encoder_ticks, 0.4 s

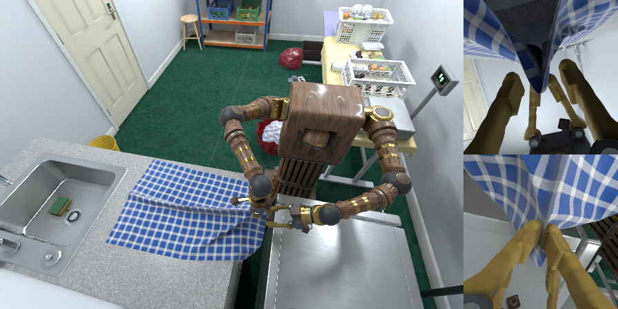R joints 123 29 56 75 -59 -82 -54, 555 -224 1007, 1 0 -100, -100 0 -1, 2. L joints 87 10 93 69 129 35 132, 554 -170 997, 8 -91 -40, 100 9 0, 42. Torso joints 331. Camera 876 -213 1796, -58 -17 -79, -23 97 -4
3447,2381,2688,2903,1373,1110,1429,2,3043,2156,3103,2838,3517,2443,3545,42,331

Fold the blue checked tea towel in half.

3447,2381,2688,2903,1373,1110,1429,0,3047,2123,3097,2812,3511,2434,3546,14,331
